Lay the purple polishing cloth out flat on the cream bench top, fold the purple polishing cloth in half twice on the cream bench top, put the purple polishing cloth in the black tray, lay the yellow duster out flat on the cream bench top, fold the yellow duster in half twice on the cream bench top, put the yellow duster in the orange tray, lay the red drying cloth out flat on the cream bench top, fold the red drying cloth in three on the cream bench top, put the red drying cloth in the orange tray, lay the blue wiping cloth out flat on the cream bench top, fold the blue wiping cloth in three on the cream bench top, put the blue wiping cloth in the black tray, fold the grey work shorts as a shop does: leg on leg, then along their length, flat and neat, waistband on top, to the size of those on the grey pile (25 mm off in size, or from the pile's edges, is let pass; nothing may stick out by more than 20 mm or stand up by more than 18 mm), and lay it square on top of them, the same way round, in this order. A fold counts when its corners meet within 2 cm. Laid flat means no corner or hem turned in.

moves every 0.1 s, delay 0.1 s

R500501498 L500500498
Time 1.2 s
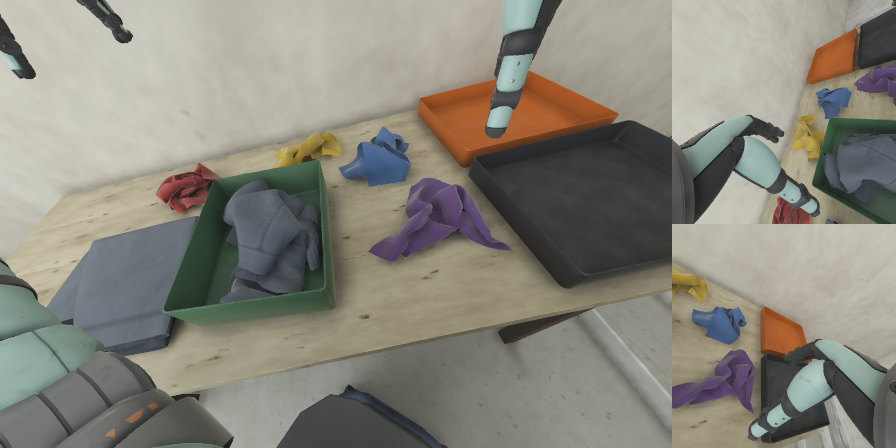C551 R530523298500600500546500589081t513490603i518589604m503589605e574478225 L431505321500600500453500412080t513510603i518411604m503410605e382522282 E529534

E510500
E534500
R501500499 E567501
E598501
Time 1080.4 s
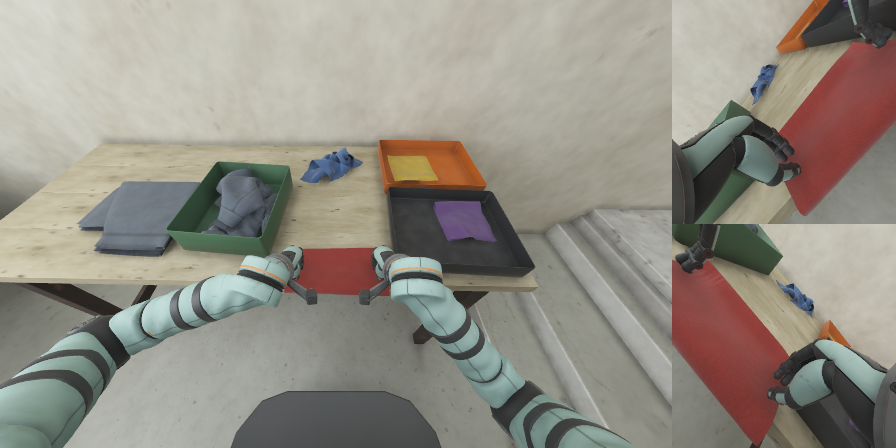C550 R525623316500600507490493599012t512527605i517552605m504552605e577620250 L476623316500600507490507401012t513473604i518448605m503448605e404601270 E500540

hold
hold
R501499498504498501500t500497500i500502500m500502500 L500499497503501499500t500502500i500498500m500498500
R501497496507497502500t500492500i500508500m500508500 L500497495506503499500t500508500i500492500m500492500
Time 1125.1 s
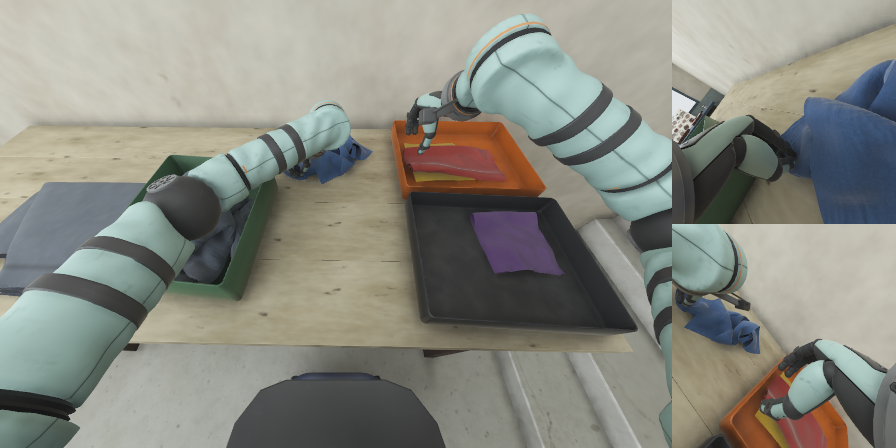C556 R540568348498600508482491598043t513511604i518567605m503567605e604554284 L475604364499600501590502456000t513463602i518456604m503456604e446561298 E500540

L500488499
L499502498t500503502i500500501m500501501
L499507498t500501502i500502501m500503501
Lm500502501
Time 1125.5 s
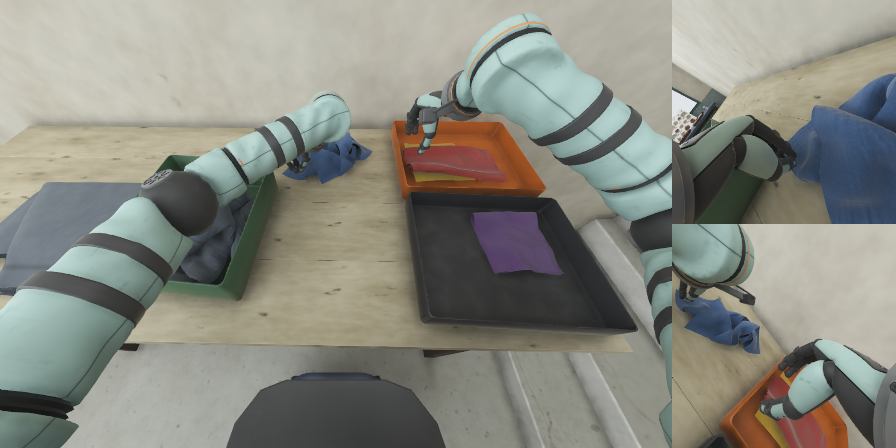C556 R540568348498600509482491598043t513511604i518567605m503567605e604554285 L475602365499600501590502456000t513464603i518456605m503456604e446560298 E500540

Lt500500501i500501499m501500500
Lt501495498i499505498m500502499
Lt501492497i499506498m500503499
L497498500t501498499i500501500m500498500
L494495502t500509501i500490501m500489501
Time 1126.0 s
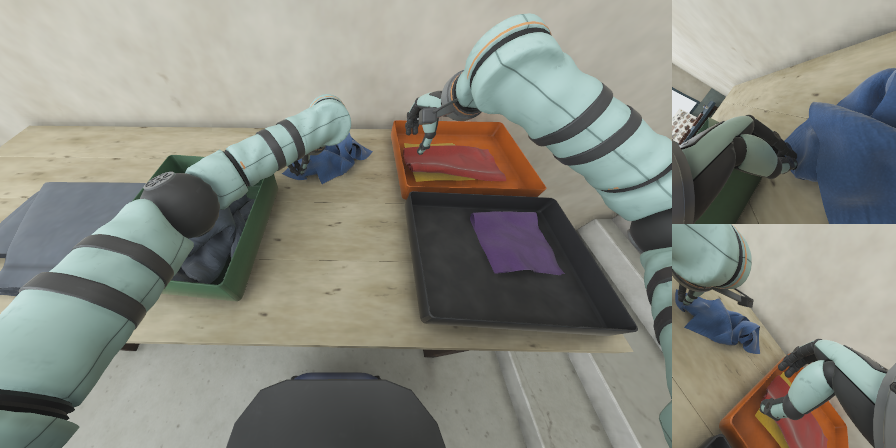C556 R540568348498600508482491598043t513511604i518567605m503567605e604554285 L475602364499600501590502456000t513464604i518457605m503459605e446560298 E500540

L492496503500502500500t500517501i501482501m500482501
L492499503500504499500t500517500i500483500m500485500
L492501503500504499500i500490499m500490499
L493502503499504499500
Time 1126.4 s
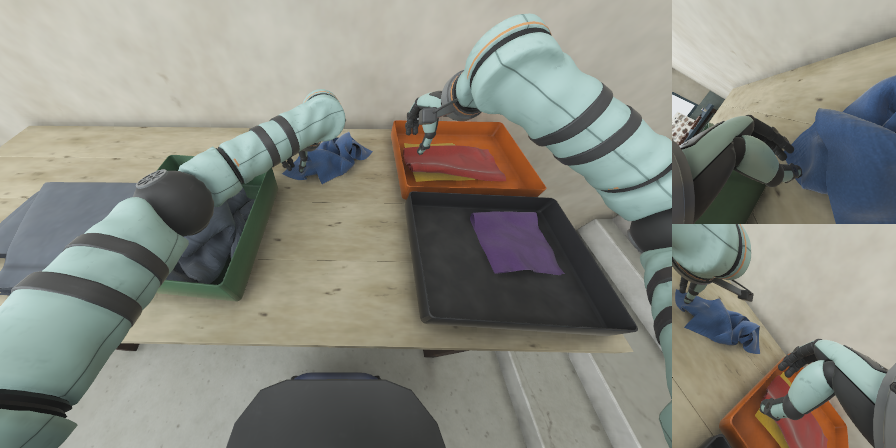C556 R540568348498600508482491598043t513511604i518567605m503567605e604554284 L472601366499600501589501454023t513478605i518442606m503443606e443559298 E500540

L496502501500503500500m500498500
hold
L499500499
hold
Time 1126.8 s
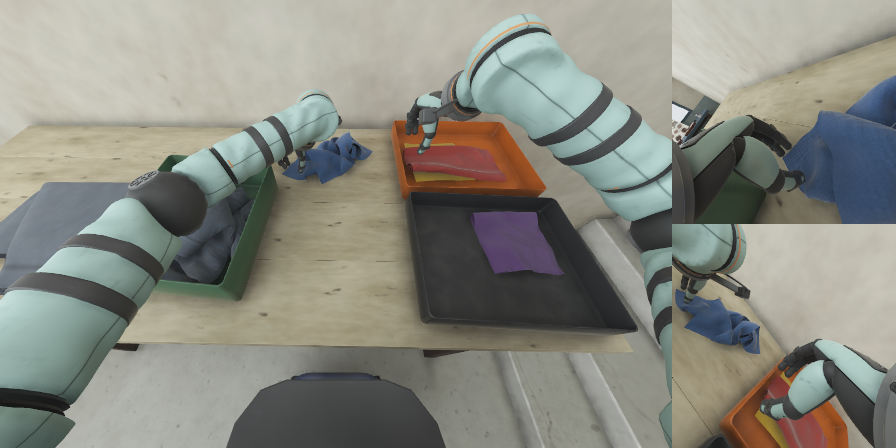C556 R540568348498600508482491598043t513511604i518567605m503567605e604554284 L470601367499600500587501450032t513483604i518439605m503439605e441560298 E500540

hold
L499504499499500499500
L499507500
L500508500
L500507499
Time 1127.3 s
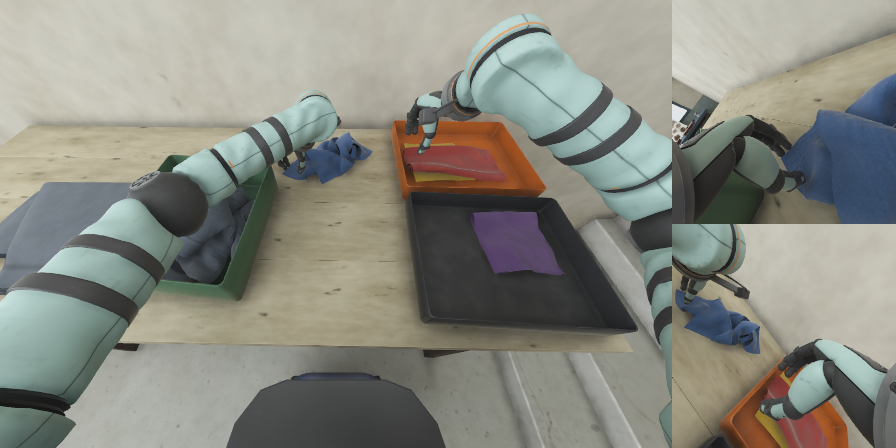C556 R540568348498600508482491598043t513511604i518567605m503567605e604554284 L470603368500600499587500450032t513483604i518439605m503439605e442560298 E500540

L500505499
hold
hold
hold
L499502498
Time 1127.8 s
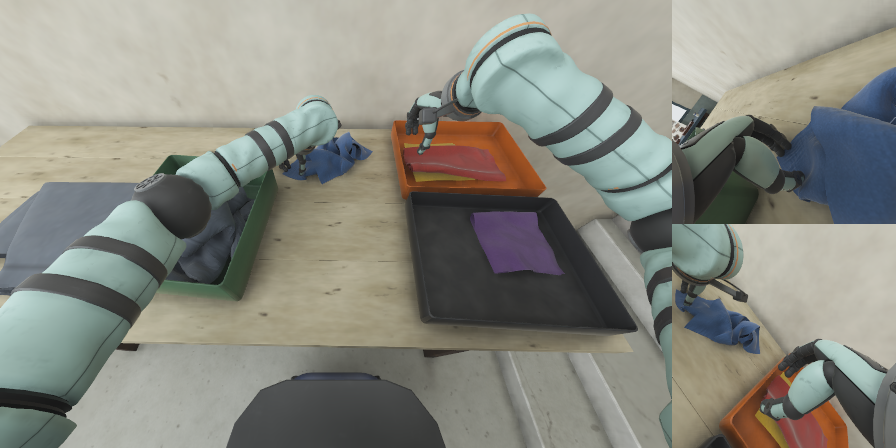C556 R540568348498600508482491598043t513511604i518567605m503567605e604554285 L470605368500600499587500450032t513483604i518439605m503439605e443561298 E500540

L499503498
L500504499
L500504499
hold
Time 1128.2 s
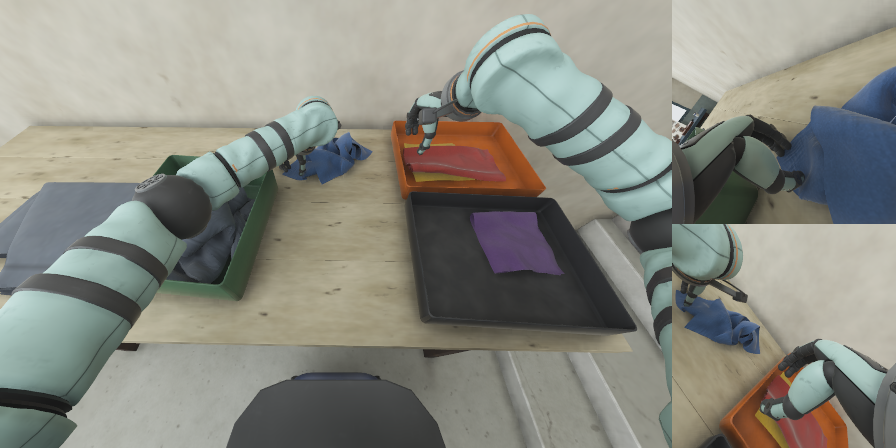C555 R540568349498600509482491598043t513511604i518567605m503567605e604554285 L470605368500600500587500450032t513483604i518439605m503439605e443561298 E500540

Lt500500501
hold
Li499500500
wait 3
L499504499499500499500i501500500
L499504499499500498500
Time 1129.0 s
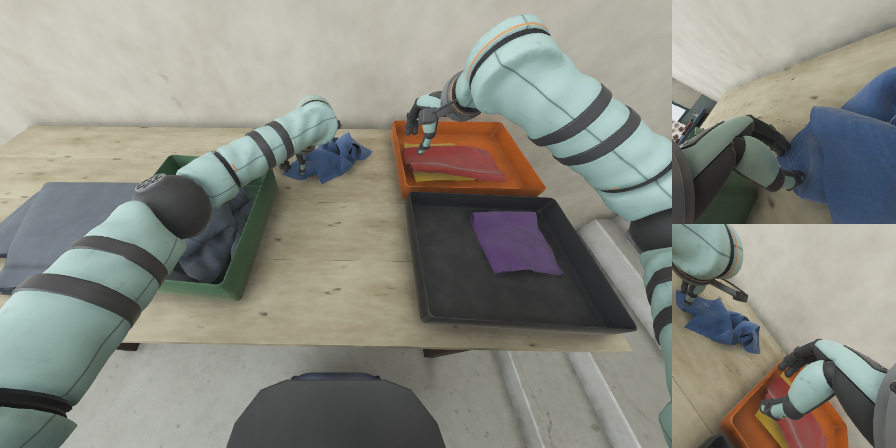C555 R540568349498600508482491598043t513511604i518567605m503567605e604554285 L470605368501600500587499450031t512482605i517439605m503439605e443561298 E500540

Lt501501500
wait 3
Lm500499501
Li500499501
hold
Lt501500499
hold
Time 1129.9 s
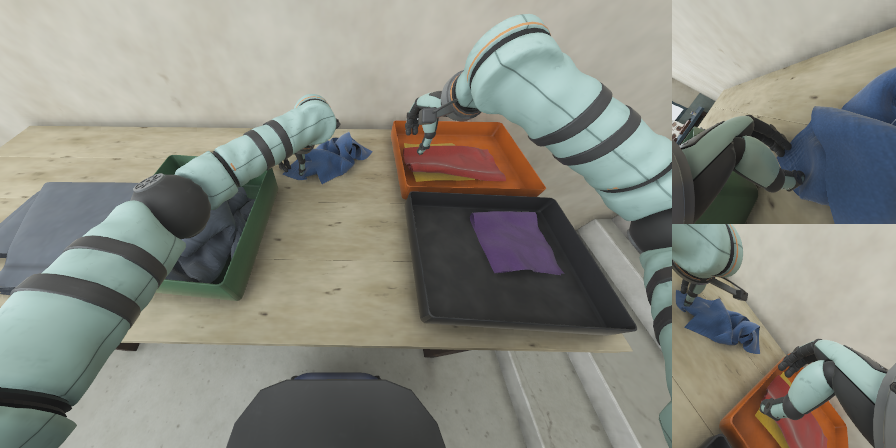C555 R540568349498600509482491598043t513511604i518567605m503567605e604554285 L470605368502600499587498450031t513483605i518439606m503439605e442561298 E500540

L499504498500500501500
Lt499500500
Lm500498500
Li500498500
hold
L500504499
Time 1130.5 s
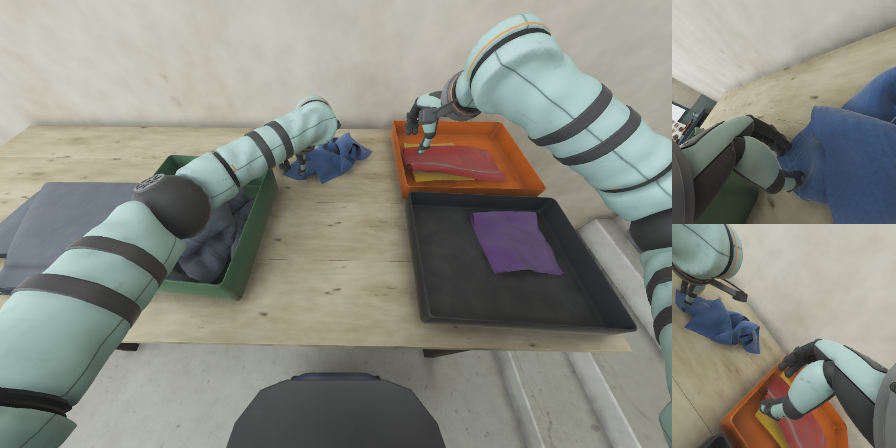C556 R540568348498600508482491598043t513511604i518567605m503567605e604554285 L470605368501600499587499450032t513483604i518439605m503438605e442561298 E500540

Lt500500501
hold
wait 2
Lt500495500i500505500m500505500
hold
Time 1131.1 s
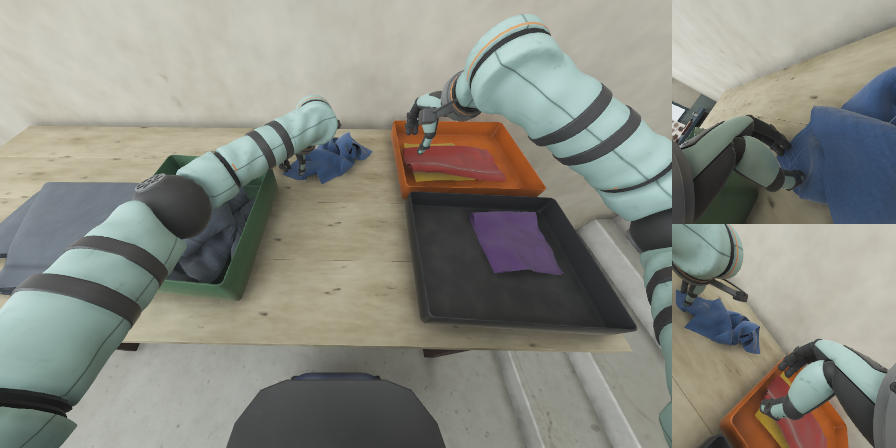C555 R540568349498600509482491598043t513511604i518567605m503567605e604554285 L470605368501600499587499450031t513482605i518438605m503438605e443561298 E500540

Li500506500m500505500
Li500502500m500501500
Lt501492498i500504499m500501499
Lt501488497i500506498m500503499
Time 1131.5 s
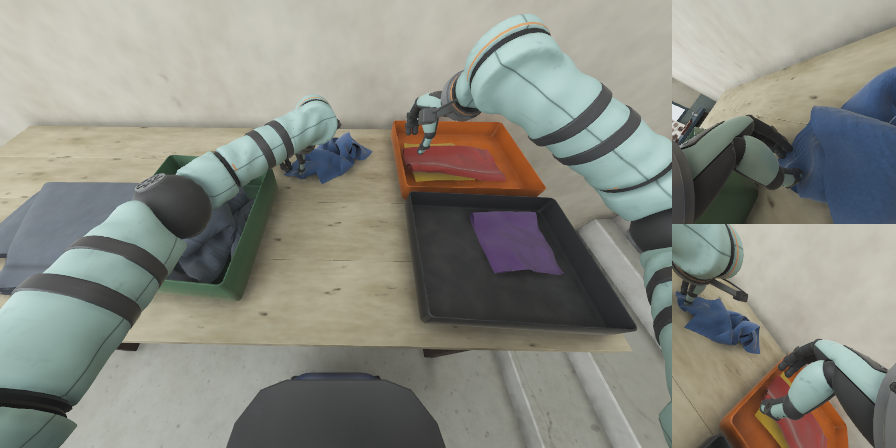C555 R540568349498600508482491598043t513511604i518567605m503567605e604554285 L470605368501600499587499450024t512480605i518443606m503443605e443561298 E500540

Lt501488497i500507498
hold
L499503498m500502500
hold
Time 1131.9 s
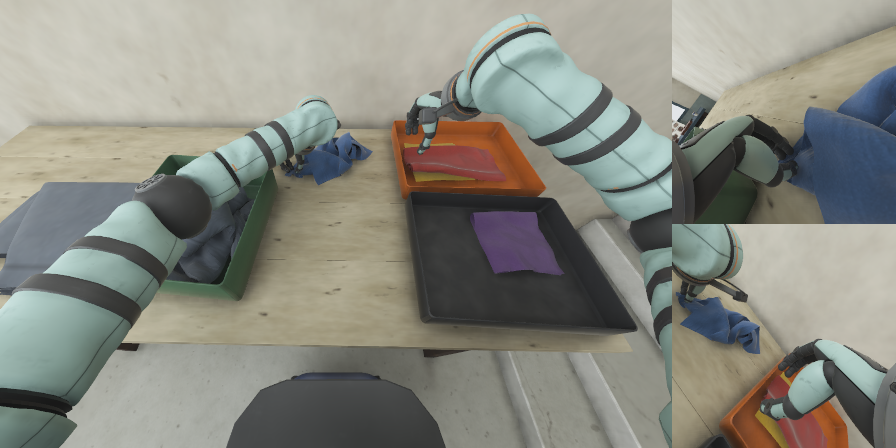C556 R540568348498600508482491598043t513511604i518567605m503567605e604554285 L470605368501600499587499450008t513468602i518449604m504445604e443561298 E500540

Lt500501501i500500501
Lt500503502i500499501m500500501
hold
Lt500503501
hold
Lt500503501
Lt500499500i500501500m500501500
Lt501495499i500503500m500503500
Lt501493498i500505499m500503499
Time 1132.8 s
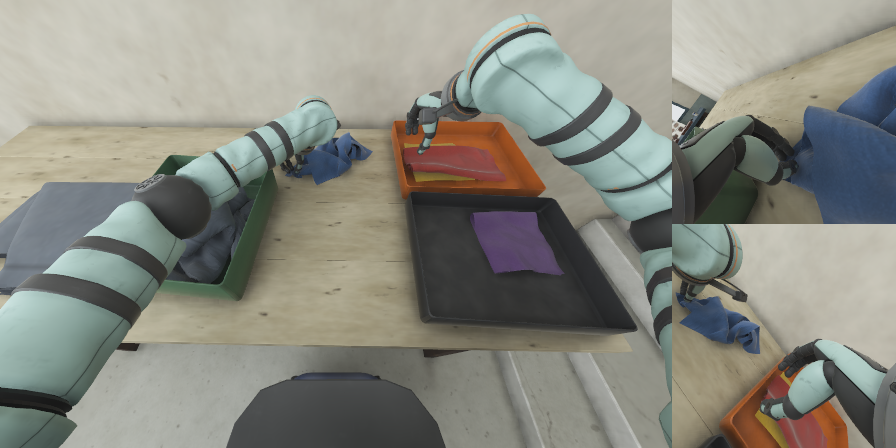C556 R540568348498600508482491598043t513511604i518567605m503567605e604554285 L470605368501600499587499450007t513468603i518450604m504447604e442561298 E500540

Lm500503499
Lt501495499i500504499m500503500
Lm500502500
Li499505499
Lt501494498m500502499
Li499506498
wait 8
L499499500
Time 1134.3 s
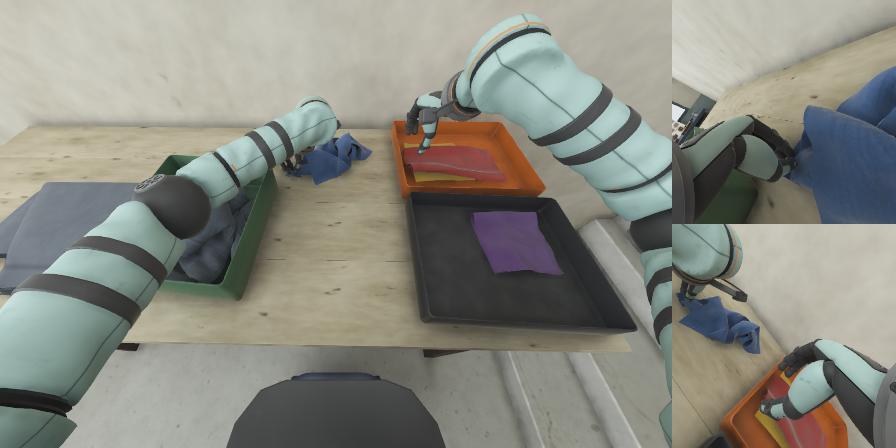C556 R540568348498600508482491598043t513511604i518567605m503567605e604554285 L470605368501600499587499450000t513465603i517453605m503451604e442561298 E500540

L498494500
L498490500m500502500
L498488499
L498488499
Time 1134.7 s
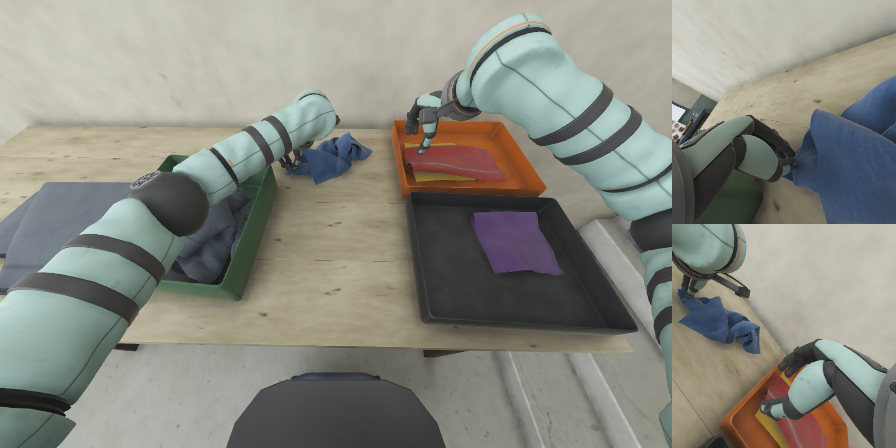C556 R540568348498600508482491598043t513511604i518567605m503567605e604553284 L470602368501600499587499450000t513465603i517453605m503452604e442560298 E500540

L498489500t501493498i500506498m500502499
L498494500
hold
Lt501493497m500502499
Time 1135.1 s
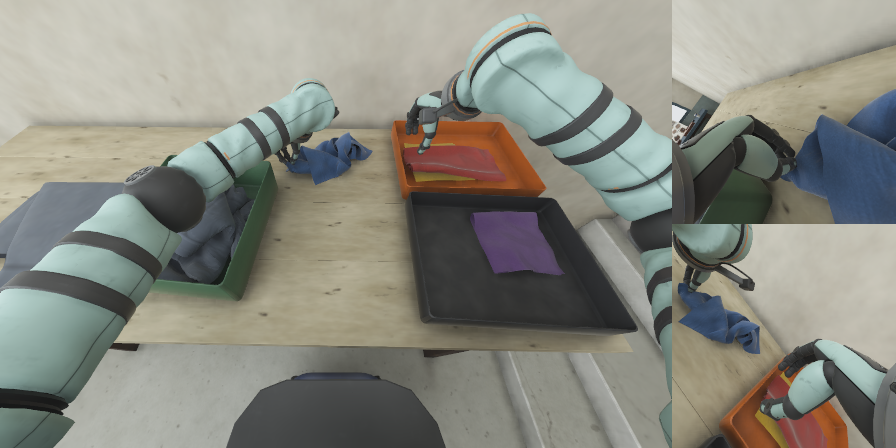C556 R540568348498600508482491598043t513511604i518567605m503567605e604553284 L469598369501600499587499450000t513464603i517452605m503452604e442558299 E500540

Li500507497
L500500499
hold
Li499507498
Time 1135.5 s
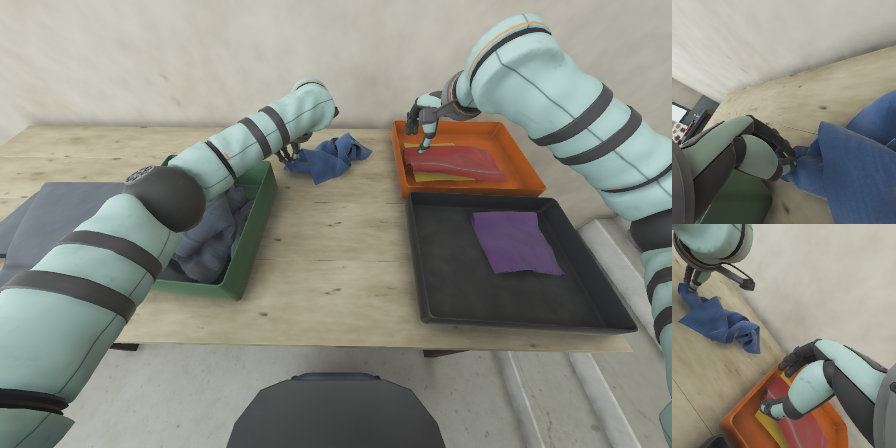C556 R540568348498600508482491598043t513511604i518567605m503567605e604554284 L469598369501600499587499450000t513464603i518453605m503452604e442558299 E500540

Rt500501500
R498501499t500507500i500494500m500494500 L499500499500502500500
R496503500t500512500i500489500m500488500 L498500501501505500500
R494504501500499500500t500512500i500488500m500488500 L496500504501509501500
R492505502t500511500i500489500m500488500 L496500506501513502500
